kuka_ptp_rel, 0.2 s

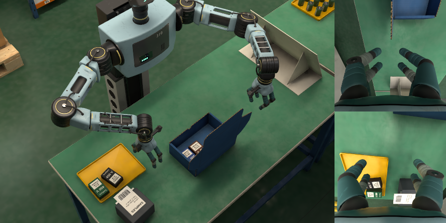R joints 91 70 -108 123 80 -75 47, 389 -262 925, 1 1 -100, 99 12 1, 98, tips 19 -57 131, 19 57 131, -19 57 131, -19 -57 131. L joints 85 36 -74 75 -97 102 -142, 564 216 1062, 0 0 -100, -100 0 0, 36, tips 19 26 131, 19 -26 131, -19 -26 131, -19 26 131. Torso joints 746. Base. Camera 1189 -815 2500, -47 39 -80, 65 76 -1

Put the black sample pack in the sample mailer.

R: PTP_REL {A1 -1.28, A2 7.90, A3 -0.52, A4 1.17, A5 -1.57, A6 1.10, A7 -7.65}
L: PTP_REL {A1 0.00, A2 -0.04, A3 -0.01, A4 -0.09, A5 -0.01, A6 -0.01, A7 -0.05}
L: GRIP(36.0)
